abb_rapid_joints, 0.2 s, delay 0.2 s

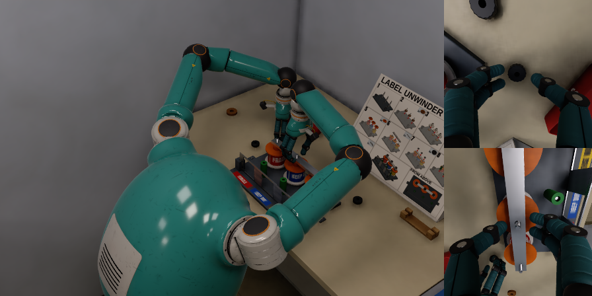R joints 125 23 -70 79 99 -96 -98, 454 112 971, 0 1 -100, -100 -5 0, 32, tips 0 -25 145, 12 25 147, -12 24 146. L joints 124 78 -105 94 -73 74 81, 542 310 885, 0 1 -100, 72 69 0, 37, tips 0 28 145, 12 -27 146, -12 -26 146. Torso joints 400. Base. Camera -437 -959 2104, 39 68 -63, 86 -51 -2
T_ROB_R: MoveAbsJ [124.6,22.9,-70.5,79.2,99.3,-95.9,-98.4], vmax, fine, tool0;
T_ROB_R: g_MoveTo 31.8;
T_ROB_R: Set_thumb [0.0,-24.6,145.4];
T_ROB_R: Set_index [11.5,24.6,146.6];
T_ROB_R: Set_middle [-11.5,24.1,146.3];
T_ROB_L: MoveAbsJ [123.7,77.5,-105.4,94.0,-73.2,73.7,81.0], vmax, fine, tool0;
T_ROB_L: g_MoveTo 37.3;
T_ROB_L: Set_thumb [0.0,27.6,144.8];
T_ROB_L: Set_index [11.5,-27.0,146.4];
T_ROB_L: Set_middle [-11.5,-26.5,146.3];
Set_torso [399.6];
Set_base [0.0,0.0,0.0];

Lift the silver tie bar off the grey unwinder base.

T_ROB_R: MoveAbsJ [123.3,22.8,-71.0,79.9,98.3,-95.0,-98.3], vmax, fine, tool0;
T_ROB_R: g_MoveTo 21.7;
T_ROB_R: Set_thumb [0.0,-22.7,145.7];
T_ROB_R: Set_index [11.5,17.2,147.1];
T_ROB_R: Set_middle [-11.5,16.9,146.2];
T_ROB_L: MoveAbsJ [126.0,78.6,-100.3,92.4,-71.7,81.6,51.6], vmax, fine, tool0;
T_ROB_L: g_MoveTo 85.7;
T_ROB_L: Set_thumb [0.0,55.0,144.9];
T_ROB_L: Set_index [11.5,-53.7,146.4];
T_ROB_L: Set_middle [-11.5,-53.7,146.3];
Set_base [0.1,0.0,0.0];
